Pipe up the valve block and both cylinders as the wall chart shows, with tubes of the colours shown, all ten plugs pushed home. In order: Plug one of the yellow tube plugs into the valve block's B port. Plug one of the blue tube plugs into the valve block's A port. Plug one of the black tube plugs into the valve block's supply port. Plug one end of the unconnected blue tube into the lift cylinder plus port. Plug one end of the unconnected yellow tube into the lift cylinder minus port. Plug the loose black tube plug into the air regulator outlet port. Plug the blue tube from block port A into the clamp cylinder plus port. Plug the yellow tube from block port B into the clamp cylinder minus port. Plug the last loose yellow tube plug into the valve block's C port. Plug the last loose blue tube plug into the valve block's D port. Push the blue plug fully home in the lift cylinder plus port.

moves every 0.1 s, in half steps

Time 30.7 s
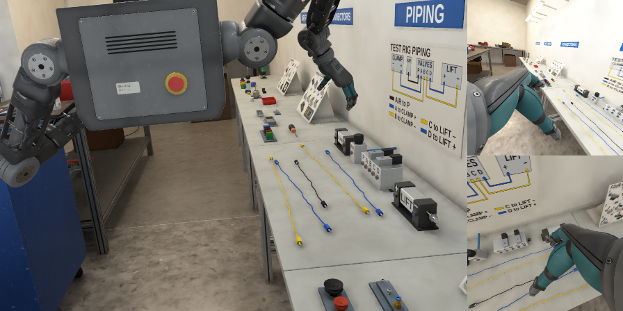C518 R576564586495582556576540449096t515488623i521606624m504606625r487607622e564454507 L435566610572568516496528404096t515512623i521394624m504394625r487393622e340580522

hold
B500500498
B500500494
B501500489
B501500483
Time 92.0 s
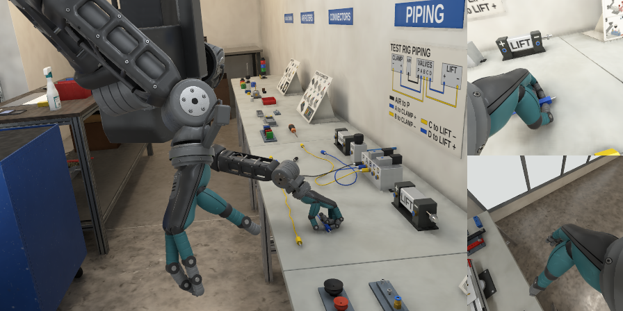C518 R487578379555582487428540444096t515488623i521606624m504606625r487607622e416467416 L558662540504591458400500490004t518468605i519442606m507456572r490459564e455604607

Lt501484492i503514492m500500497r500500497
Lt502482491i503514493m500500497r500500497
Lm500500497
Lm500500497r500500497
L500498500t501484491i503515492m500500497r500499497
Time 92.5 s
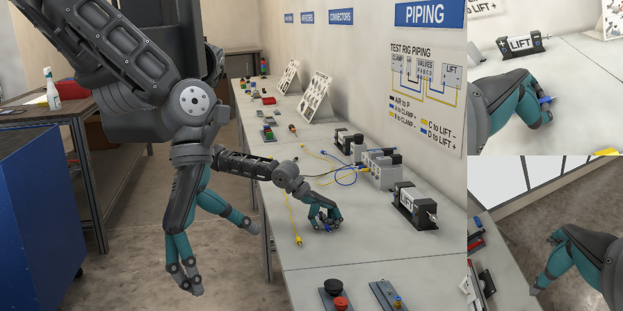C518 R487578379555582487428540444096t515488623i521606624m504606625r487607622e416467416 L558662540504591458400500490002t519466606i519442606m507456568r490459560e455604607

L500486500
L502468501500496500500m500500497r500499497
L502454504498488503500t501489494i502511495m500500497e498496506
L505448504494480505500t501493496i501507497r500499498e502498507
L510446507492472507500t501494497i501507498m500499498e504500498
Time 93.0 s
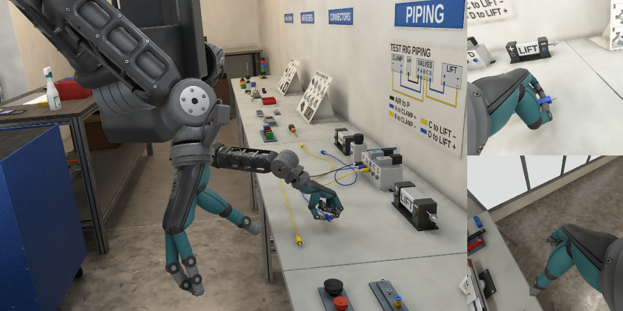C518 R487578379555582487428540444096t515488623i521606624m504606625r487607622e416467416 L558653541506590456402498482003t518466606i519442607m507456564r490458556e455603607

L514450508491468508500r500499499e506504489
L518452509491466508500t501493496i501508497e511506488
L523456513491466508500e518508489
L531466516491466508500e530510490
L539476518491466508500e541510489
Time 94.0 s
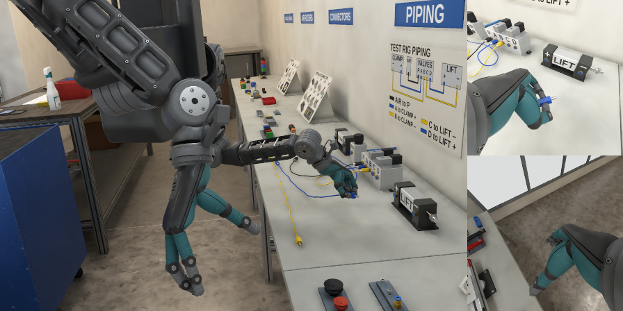C518 R487578379555582487428540444096t515488623i521606624m504606625r487607622e416467415 L579640547523584450435475428003t518467606i518441608m507455562r490457555e473607601

L551508509491464508500e557502485
L548510509491464508500e557498485
L547512508491466508500e557496485
L548514506491466508500e557494485
L550516508493466510500e558492484
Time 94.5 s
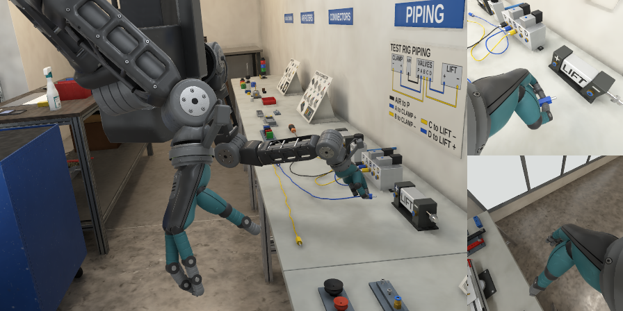C518 R487578379555582487428540444096t515488623i521606624m504606625r487607622e416467415 L591642550532582452461465415003t518467606i518441608m507455562r490457555e488607597

L547518511491466508500e557490485
L543520516491466508500e550490488
L537522523491466508500e541490486
L533522530491466508500e534490488
L528522539492470507500e525492494
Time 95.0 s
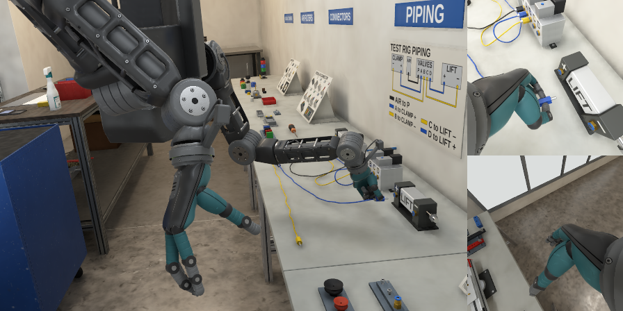C518 R487578379555582487428540444096t515488623i521606624m504606625r487607622e416467416 L604648556541581457495455411003t518467606i518441608m507455562r490457555e500604593

L524520548495476506500
L519518555498486503500
L516514552
L514510541500500500500
L512506527
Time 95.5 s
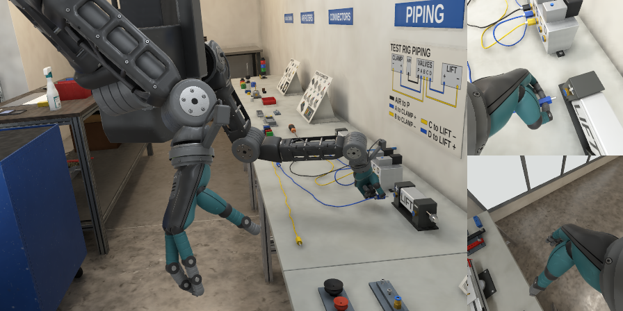C518 R487578379555582487428540444096t515488623i521606624m504606625r487607622e416467416 L608652568543581459504453412003t518467606i518441608m507455562r490457555e503603596

hold
hold
hold
L500500500
hold
hold
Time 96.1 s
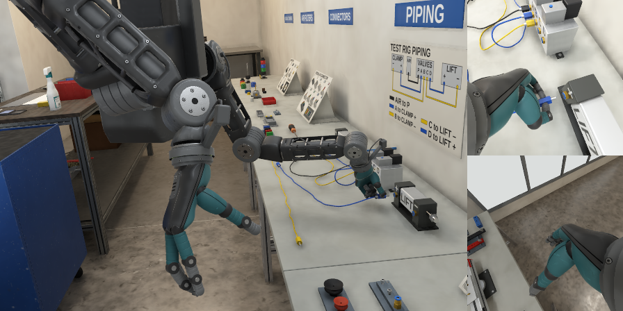C518 R487578379555582487428540444096t515488623i521606624m504606625r487607622e416467416 L609652569543581459504453412003t518467606i518441608m507455562r490457555e503603596

L510498500
L521496499501502498500
L522496497500502497500
L514498498
L507500500
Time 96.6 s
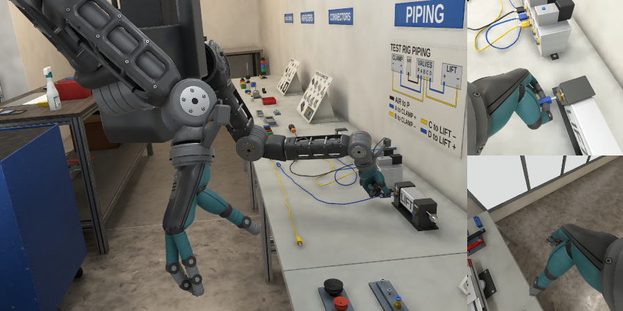C518 R487578379555582487428540444096t515488623i521606624m504606625r487607622e416467416 L613652569543580459502453412003t518467606i518441608m507455562r490457555e506602595

L504500501
L504502501
L504504501
L503504500
L503504500
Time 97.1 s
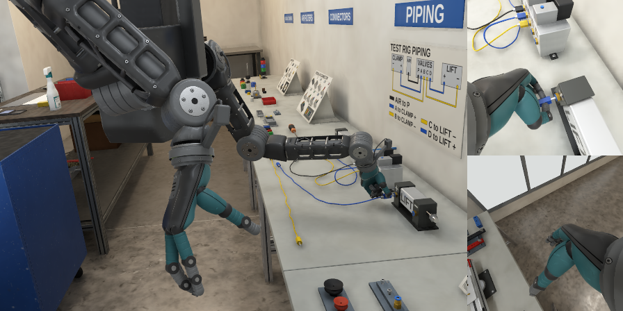C518 R487578379555582487428540444096t515488623i521606624m504606625r487607622e416467416 L614653569543580459502453412003t518467606i518441608m507455562r490457555e507601595

L503504500
hold
L504498501t502493496
L507494500t502491496i502510495
Lt502489494i502512493
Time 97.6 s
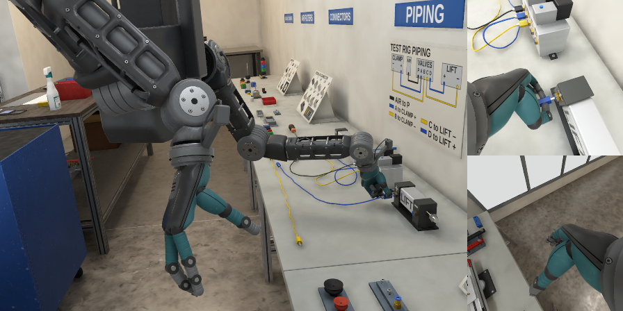C518 R487578379555582487427540444096t515488623i521606624m504606625r487607622e416467416 L614653569543580459502453412003t518466606i518442608m507455562r490457555e507601594

Lt503487493i503513492
L504498501t503485492i503514492
Lt503484491i503516491
hold
L509498502
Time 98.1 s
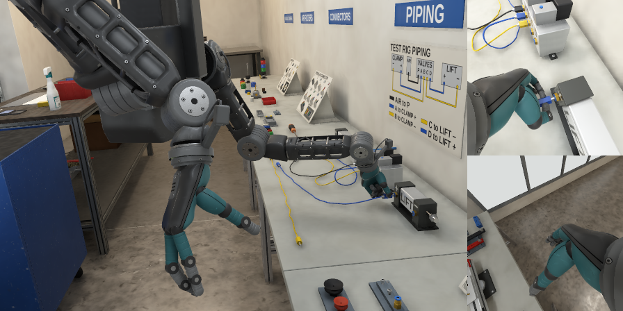C518 R487578379555582487427540444096t515488623i521606624m504606625r487607622e416467416 L614653569543580459502453412003t518466606i520442607m507455562r490457555e508601594

L516496499
L518494499
L524490498
L527488498
L530486497
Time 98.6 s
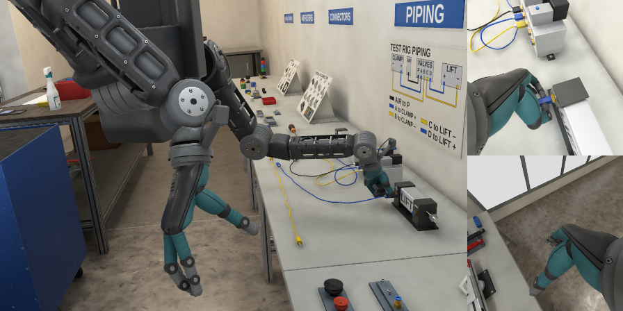C518 R487578379555583487427539444096t515488623i521606624m504606625r487607622e416467416 L617652569543581459503453412002t517466606i520442607m507455562r490457555e510600593

L528486496
L530484497
L531486499t503485492i503516490
L530490500
L524490501
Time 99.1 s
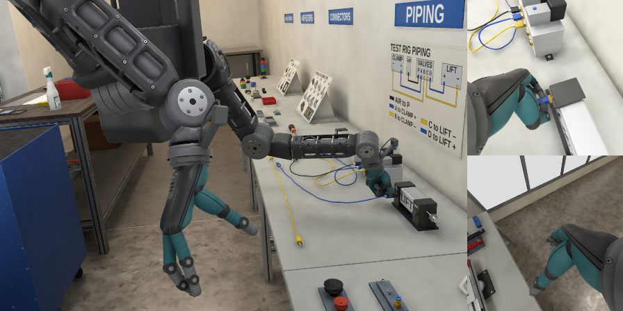C518 R486578379555583487427539444096t515488623i521606624m504606625r487607622e416467416 L618652569542581459503453412002t515465604i518441608m507455562r490457555e512599592

hold
L514492501
L507496500e498500509
L500498500
L497500500
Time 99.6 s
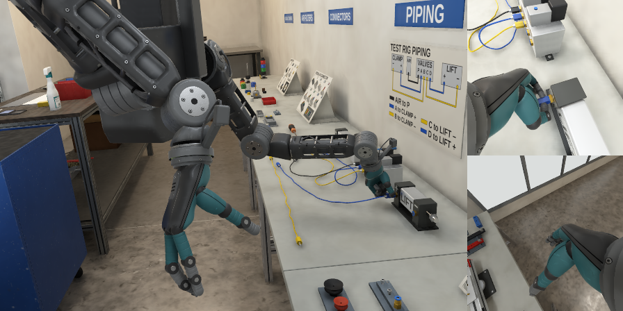C518 R487578379555582487427540444096t515488623i521606624m504606625r487607622e416467416 L617652569543580459503453412002t516465605i518442608m507455562r490457555e511600594

L494502501
L494502501t503488494i503514492
L494504501t502492496i502510494r500499500
Lt502490495i503512493
Lt502488494i503513492
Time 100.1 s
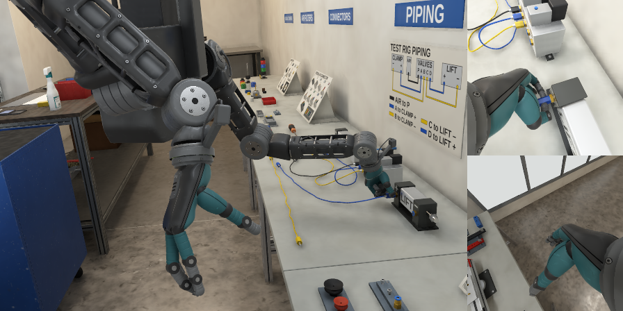C518 R487578379555582487428540444096t515488623i521606624m504606625r487607622e416467416 L617653569543580459502453412002t517466605i522441608m507455562r490456555e510600594

Lt502486492i502515490
Lt501485491i499517489
hold
L497500500
Lt502487494i502514491
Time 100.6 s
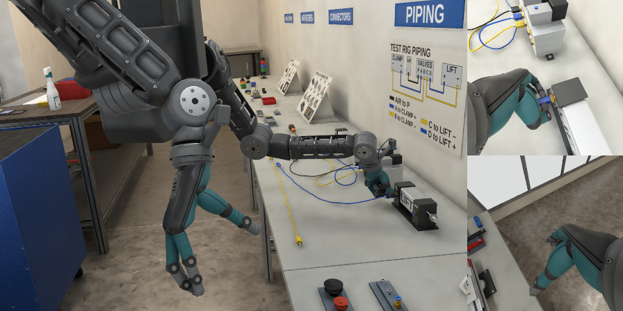C518 R487578379555582487428540444096t515488623i521606624m504606625r487607622e416467416 L617653569543580459502453412002t516465605i520442608m507455562r490456555e510600594

Lt501494498i500506497
Lt500501500i500499500
L497500500t500503501i501497500
Lt500505501i500496500
Lt500507501i499493499m500501504r500502504
